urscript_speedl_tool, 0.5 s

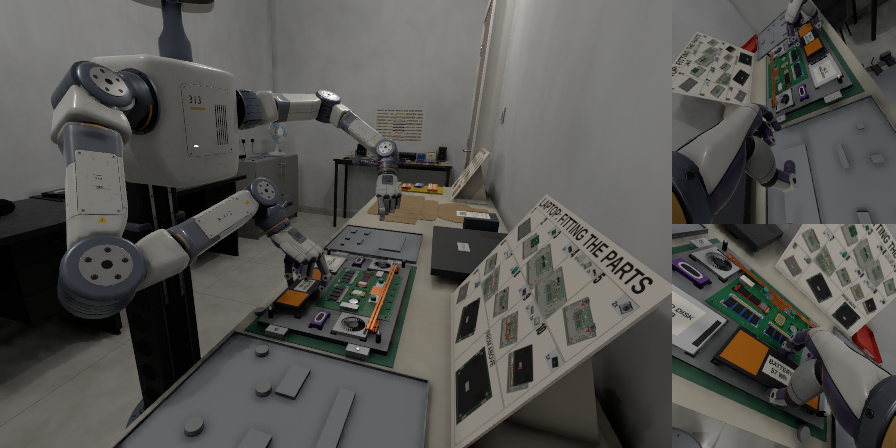R -59 356 670, 1 100 0, 95 -1 -32, 54, tips 15 9 124, 24 78 125, 6 78 125, -10 43 56, -22 42 51. L 151 289 996, 0 100 0, 7 0 100, 34, tips 15 -13 109, 15 -80 110, 6 -44 75, -10 -40 66, -21 -39 60. Base. Camera 380, 1 30 95, 100 -3 0

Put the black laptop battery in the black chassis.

speedl(in_tool([-0.004, 0.000, 0.013, 0.01, 0.01, -0.02]), a=5) # right
rq_move(150) # right
set_thumb([0.000, 0.000, 0.000]) # right
set_index([0.000, 0.000, 0.000]) # right
set_middle([0.000, 0.000, 0.000]) # right
set_ring([0.000, 0.000, 0.000]) # right
set_little([0.000, 0.000, 0.000]) # right
speedl(in_tool([0.000, 0.000, 0.000, 0.00, 0.00, 0.00]), a=5) # left
rq_move(166) # left
set_thumb([0.000, 0.000, 0.000]) # left
set_index([0.000, 0.000, 0.000]) # left
set_middle([0.000, 0.000, 0.000]) # left
set_ring([0.000, 0.000, 0.000]) # left
set_little([0.000, 0.000, 0.000]) # left
set_base([0.000, 0.000, 0.000])
